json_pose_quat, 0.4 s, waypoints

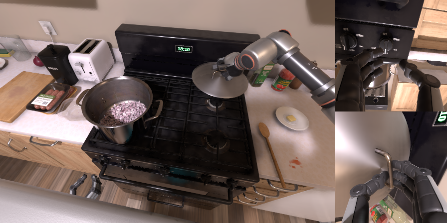R 747 -130 1126, 65 21 -73, 65 35 68, 4, tips 0 -12 145, 23 9 146, 0 9 146, -23 9 146. L 242 376 860, 100 4 1, -4 100 -4, 31, tips 0 26 145, 23 -23 146, 0 -23 146, -23 -23 146. Camera 125 13 1554, 61 11 -78, 18 -98 0
{"right": {"position": [0.747, -0.130, 1.126], "rotation": [0.237, 0.497, 0.785, 0.284], "gripper": 0.004, "thumb": [0.000, -0.012, 0.145], "index": [0.023, 0.009, 0.146], "middle": [0.000, 0.009, 0.146], "ring": [-0.023, 0.009, 0.146]}, "left": {"position": [0.242, 0.376, 0.860], "rotation": [0.709, -0.029, 0.704, 0.000], "gripper": 0.031, "thumb": [0.000, 0.026, 0.145], "index": [0.023, -0.023, 0.146], "middle": [0.000, -0.023, 0.146], "ring": [-0.023, -0.023, 0.146]}}

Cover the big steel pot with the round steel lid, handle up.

{"right": {"position": [0.673, -0.009, 1.210], "rotation": [0.199, 0.391, 0.843, 0.311], "gripper": 0.000, "thumb": [0.000, 0.011, 0.132], "index": [0.023, -0.001, 0.141], "middle": [0.000, -0.002, 0.141], "ring": [-0.023, -0.002, 0.141]}, "left": {"position": [0.240, 0.366, 0.850], "rotation": [0.707, -0.005, 0.707, 0.000], "gripper": 0.033, "thumb": [0.000, 0.025, 0.144], "index": [0.023, -0.024, 0.147], "middle": [0.000, -0.024, 0.147], "ring": [-0.023, -0.024, 0.147]}}
